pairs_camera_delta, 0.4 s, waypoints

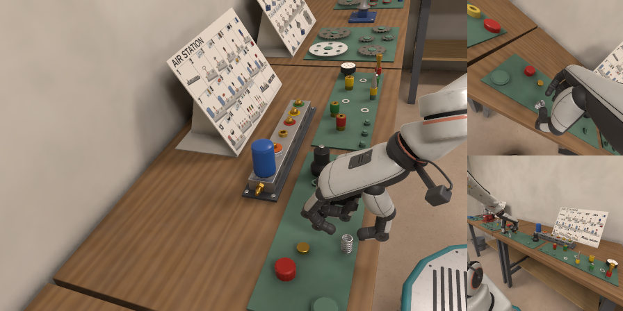R 208 147 716, 13 80 58, -92 -11 37, 20, tips 24 38 155, 24 96 157, 9 62 105, -14 57 94, -30 55 85. Base. Camera 598, -13 -80 -58

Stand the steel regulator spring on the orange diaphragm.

position x=+3 y=+18 z=+13 rotation rx=+0.2 ry=+0.3 rz=+0.3 grip=+1 thumb thumb_x=+0 thumb_y=+0 thumb_z=+0 index index_x=-1 index_y=+0 index_z=+0 middle middle_x=+0 middle_y=+0 middle_z=+0 ring ring_x=+0 ring_y=+0 ring_z=+0 little little_x=+0 little_y=+0 little_z=+0 | base forward=+0 left=+0 turn_left=+0.0
